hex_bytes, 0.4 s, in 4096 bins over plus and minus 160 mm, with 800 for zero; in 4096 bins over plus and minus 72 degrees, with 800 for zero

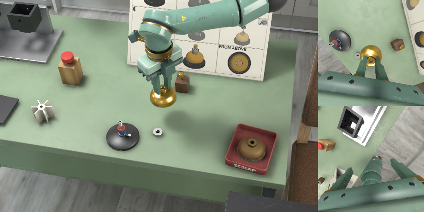R -382 860 1365, 0 100 0, -52 0 85, 110. L -49 995 938, 0 100 1, 81 -1 59, 23. Base. Camera 1114, -4 75 66, 100 6 0

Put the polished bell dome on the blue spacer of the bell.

800800800800800800000837387812800800800D4F800800800
